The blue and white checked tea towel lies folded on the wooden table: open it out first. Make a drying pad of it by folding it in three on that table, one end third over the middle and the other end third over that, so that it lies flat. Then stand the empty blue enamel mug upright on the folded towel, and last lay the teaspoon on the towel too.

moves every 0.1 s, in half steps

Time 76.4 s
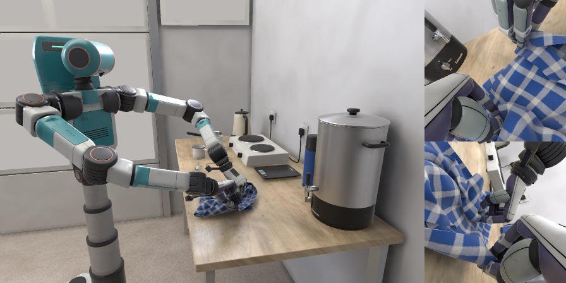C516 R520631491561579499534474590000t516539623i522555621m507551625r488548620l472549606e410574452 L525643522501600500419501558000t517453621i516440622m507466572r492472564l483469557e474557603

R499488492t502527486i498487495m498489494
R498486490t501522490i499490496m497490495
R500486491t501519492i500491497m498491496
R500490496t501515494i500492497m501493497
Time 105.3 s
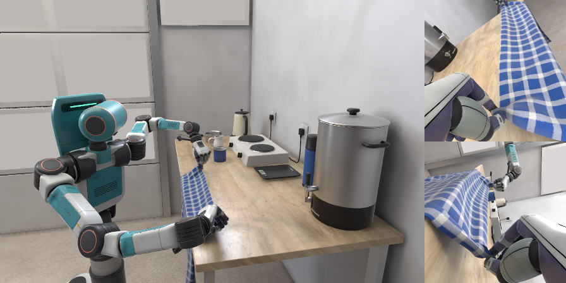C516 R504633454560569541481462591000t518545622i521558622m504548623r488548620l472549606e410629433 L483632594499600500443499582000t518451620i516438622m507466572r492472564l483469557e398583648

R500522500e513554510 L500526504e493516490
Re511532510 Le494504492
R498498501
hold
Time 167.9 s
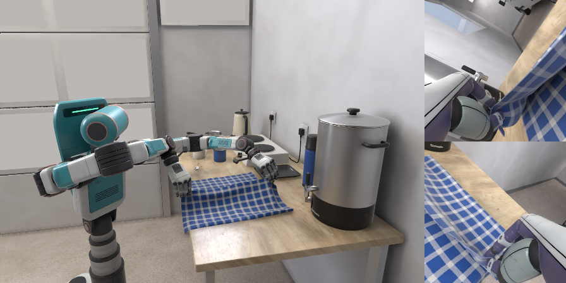C516 R472629510513599511552503415000t516545621i523554621m502548623r488547619l472550606e422568449 L565628534546585473478540589000t519448619i521437623m504455621r487450620l472447607e474604615

R494536537499500498500e524522535 L495540539495500504500
R494536535498500496500 L494536537497500503500
R493536534497500499500 L494536535497500503500
R494534531497500499500 L495534535497500503500
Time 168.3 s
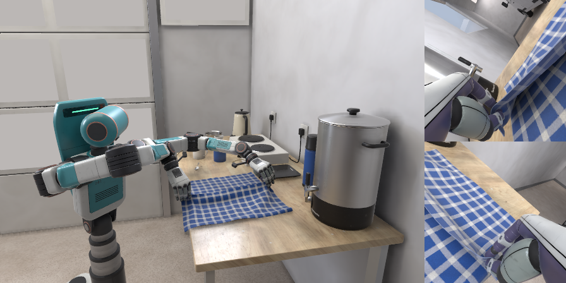C516 R470637517514599510552501415000t516545621i523554621m502548623r488547619l472550606e427572457 L563637542544585471477542588000t519448619i521437623m504455621r487450620l472447607e470604620

R496520521 L498520520
L499504507
hold
hold
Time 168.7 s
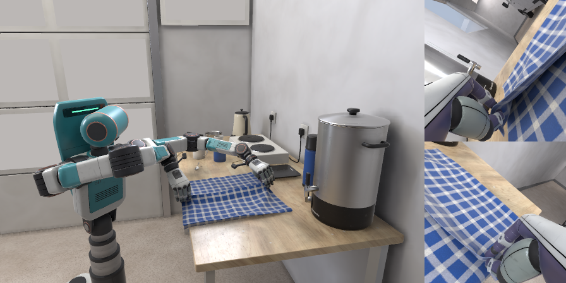C516 R470639519515598509552500415000t516544621i523554621m502548623r488547619l472550606e428573460 L563638544544585471477542588000t519448619i521437623m504455621r487450620l472447607e469605621

hold
hold
hold
hold
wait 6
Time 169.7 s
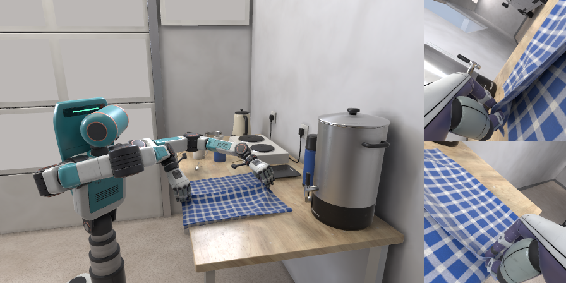C516 R470639519515598509552500415000t516544621i523554621m502548623r488547619l472550606e428573460 L563638544544585471477542588000t519448619i521437623m504455621r487450620l472447607e469605621

hold
hold
hold
hold
hold
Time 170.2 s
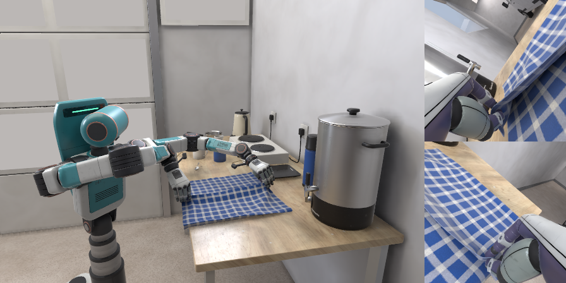C516 R470639519515598509552500415000t516544621i523554621m502548623r488547619l472550606e428573460 L563638544544585471477542588000t519448619i521437623m504455621r487450620l472447607e469605621

hold
hold
R498506510 L499510503
R495514518e511522515 L498520505
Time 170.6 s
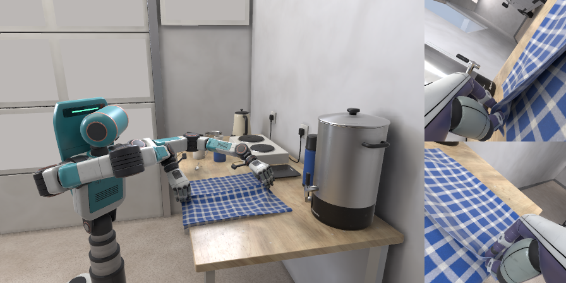C516 R470640520515598509552500415000t516544621i523554621m502548623r488547619l472550606e429574460 L563640544544585471477542588000t519448619i521437623m504455621r487450620l472447607e469605621

R494518522e514534511 L499528507
R495514518e513530514 L498530505
R497508512e508516509 L499520503
R499504507 L498510501
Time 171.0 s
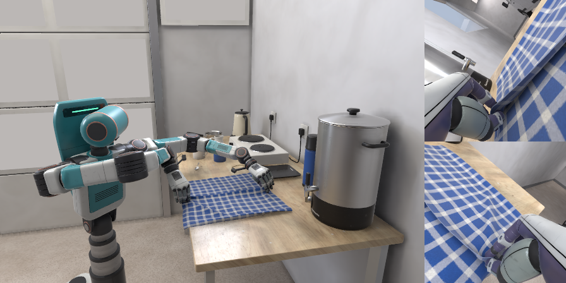C516 R469642524515599509552500415000t516545621i523554621m502548623r488547619l472550606e431579463 L563645545544585470477542588000t519448619i521437623m504455621r487450620l472447607e469606621

R502502504 L502506499
R505500502 L505504502
R512500502 L512504503
R520500502 L519504505
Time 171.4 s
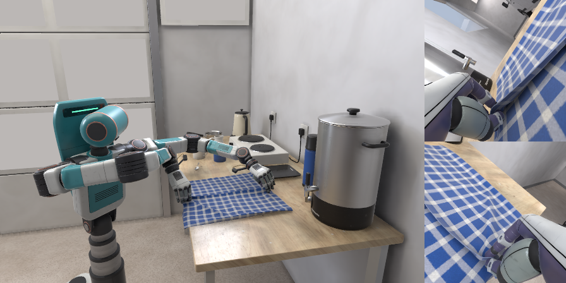C516 R471643524515598509552500415000t516545621i523554621m502548623r488547619l472550606e431580464 L565645546544585470477542588000t519448619i521437623m504456621r487450620l472447607e470606620

R523500503 L523504503
R523500503 L523504503
R514500503 L514504503
hold
